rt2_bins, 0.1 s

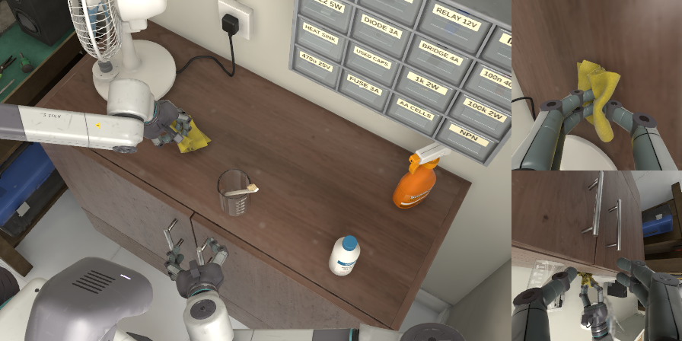R 406 111 826, 57 59 -57, -77 63 -13, 55, tips 0 -37 145, 12 36 146, -12 36 147. L 614 301 846, 37 -10 -92, -89 24 -38, 0, tips 0 8 143, 12 -7 145, -12 -7 145. Camera 118 -215 1950, 41 25 -88, 53 -85 1

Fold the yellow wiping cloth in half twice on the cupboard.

0 128 128 128 128 128 128 142 128 128 128 128 128 128 128 128 128 123 129 124 126 119 128 254 128 128 128 128 128 128 128 128 128
